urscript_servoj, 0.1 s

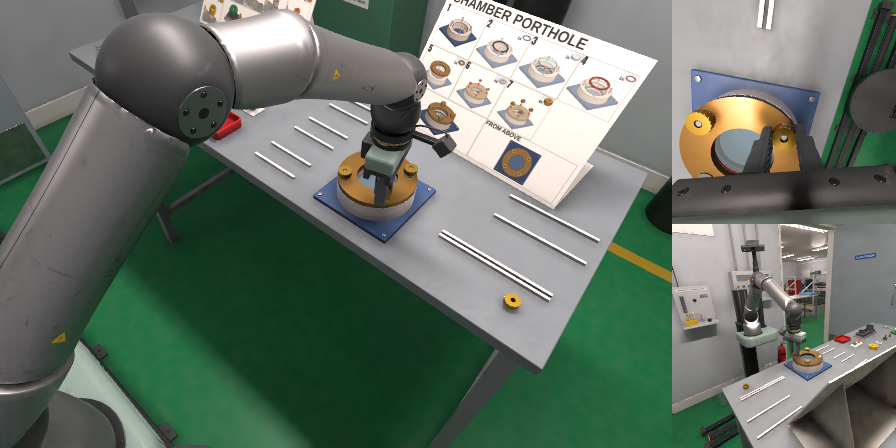R joints 8 41 7 78 -6 61 -107, 650 -45 73, 0 -1 -100, -96 -28 0, 25. Torso joints 506. Base. Camera 174 -328 621, 50 41 -76, 66 -75 2
servoj([0.1471, 0.7205, 0.1210, 1.3592, -0.0973, 1.0674, -1.8588])
rq_move(197)
set_torso([0.506])
set_base([0.000, 0.000, 0.0000])

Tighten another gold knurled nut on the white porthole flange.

servoj([0.0871, 0.7166, 0.0240, 1.3613, -0.0201, 1.0581, -1.4556])
rq_move(228)
set_base([0.000, 0.000, -0.0001])
